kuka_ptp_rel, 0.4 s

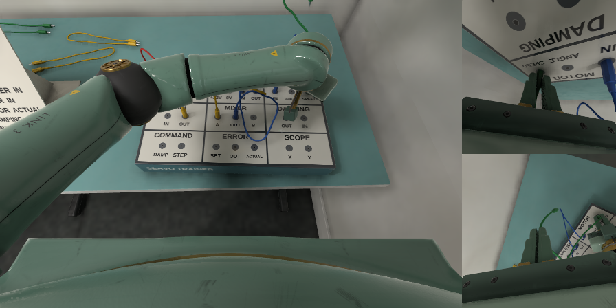R joints 110 22 -66 78 111 -130 -31, 659 -148 367, 47 -6 -88, -73 -59 -35, 2. L joints 81 -11 -86 70 61 -73 65, 554 -208 82, 46 -40 -79, 66 75 0, 11. Torso joints 222. Base. Head 0 66. Camera 176 1 502, 41 0 -91, 0 -100 0

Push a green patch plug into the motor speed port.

R: PTP_REL {A1 0.06, A2 0.01, A3 -0.08, A4 0.18, A5 0.11, A6 -0.07, A7 0.21}
R: GRIP(0.4)
L: PTP_REL {A1 0.28, A2 0.01, A3 0.15, A4 0.58, A5 -0.09, A6 -0.67, A7 0.61}
L: GRIP(20.6)
